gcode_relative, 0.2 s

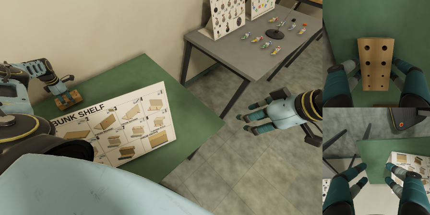R 419 -107 303, 19 37 -91, -89 46 0, 40, tips 19 -28 131, 19 28 131, -19 28 131, -19 -28 131. L 311 708 36, -1 0 -100, -43 -90 0, 52, tips 19 34 130, 19 -35 131, -19 -35 131, -19 34 131. Base. Head 27 56. Camera 116 34 669, 49 25 -83, 45 -89 0

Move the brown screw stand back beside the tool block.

T1 G91 G1 X0.0 Y0.0 Z0.0 A0.0 B0.0 C0.0 S39.7
T2 G91 G1 X-0.4 Y0.4 Z-4.6 A0.0 B0.0 C0.0 S37.4
